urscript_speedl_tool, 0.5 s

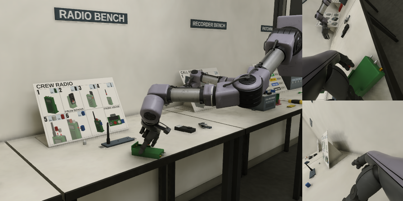R 134 324 1684, -24 50 -83, -96 0 28, 96, tips 15 -12 123, 26 105 124, 5 106 125, -16 106 122, -40 102 103. L -21 395 1076, -39 91 16, -38 0 -92, 85, tips 15 4 125, 25 -96 126, 5 -97 125, -11 -40 66, -27 -37 60. Base. Camera 1229, 0 19 98, 100 1 0

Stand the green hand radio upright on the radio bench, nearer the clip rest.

speedl(in_tool([0.000, 0.000, 0.000, 0.00, 0.00, 0.00]), a=5) # right
rq_move(0) # right
set_thumb([0.000, 0.000, 0.000]) # right
set_index([0.000, 0.000, 0.000]) # right
set_middle([0.000, 0.000, 0.000]) # right
set_ring([0.000, 0.000, 0.000]) # right
set_little([0.000, 0.000, 0.000]) # right
speedl(in_tool([0.005, 0.000, 0.016, 0.01, 0.00, 0.00]), a=5) # left
rq_move(33) # left
set_thumb([0.000, -0.002, 0.000]) # left
set_index([-0.001, 0.002, 0.000]) # left
set_middle([0.000, 0.004, -0.001]) # left
set_ring([0.000, 0.000, 0.000]) # left
set_little([0.000, 0.000, 0.000]) # left
set_base([0.000, 0.000, 0.000])
